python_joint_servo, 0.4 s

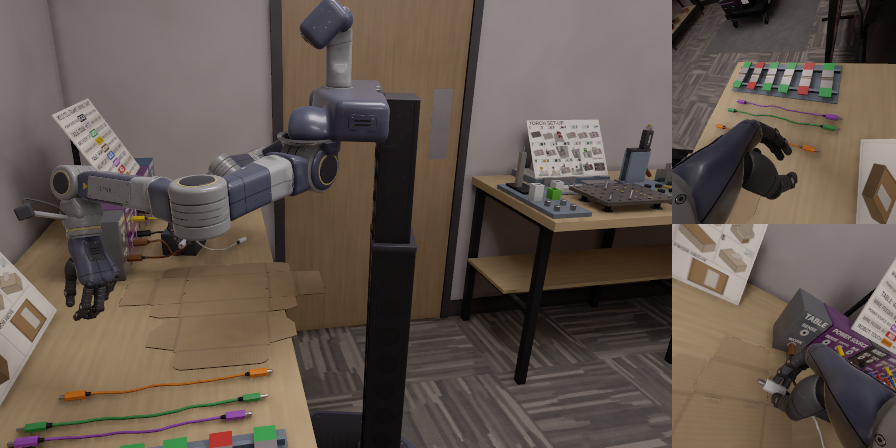R joints 29 62 -91 112 24 -91 84, 459 -42 134, 5 6 -100, 99 -9 5, 10, tips 16 32 125, 25 56 126, 7 58 125, -10 43 56, -22 42 50. L joints 56 88 -90 77 75 -104 171, 506 415 178, 39 -1 -92, 78 -52 34, 24, tips 15 -27 125, 24 -67 125, 6 -67 125, -10 -40 66, -21 -39 59. Torso joints 649. Base. Camera -19 1226 667, 4 -94 -35, -100 -5 2
right.servo_j([0.499, 1.088, -1.596, 1.946, 0.421, -1.591, 1.467])
right.gripper.move(0.010)
right.move_thumb(0.016, 0.032, 0.125)
right.move_index(0.025, 0.056, 0.126)
right.move_middle(0.007, 0.058, 0.125)
right.move_ring(-0.010, 0.043, 0.056)
right.move_little(-0.022, 0.042, 0.050)
left.servo_j([0.983, 1.537, -1.577, 1.346, 1.302, -1.811, 2.992])
left.gripper.move(0.024)
left.move_thumb(0.015, -0.027, 0.125)
left.move_index(0.024, -0.067, 0.125)
left.move_middle(0.006, -0.067, 0.125)
left.move_ring(-0.010, -0.040, 0.066)
left.move_little(-0.021, -0.039, 0.059)
torso.move(0.649)
base.move(0.000, 0.000, 0.000)

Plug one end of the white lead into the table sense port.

right.servo_j([0.422, 1.076, -1.360, 1.744, 0.583, -1.874, 1.691])
right.gripper.move(0.000)
right.move_thumb(0.020, 0.054, 0.117)
right.move_index(0.022, 0.044, 0.121)
right.move_middle(0.006, 0.049, 0.121)
right.move_ring(-0.010, 0.044, 0.055)
right.move_little(-0.021, 0.041, 0.051)
left.servo_j([0.983, 1.537, -1.577, 1.347, 1.302, -1.811, 2.993])
left.gripper.move(0.025)
left.move_little(-0.021, -0.040, 0.059)
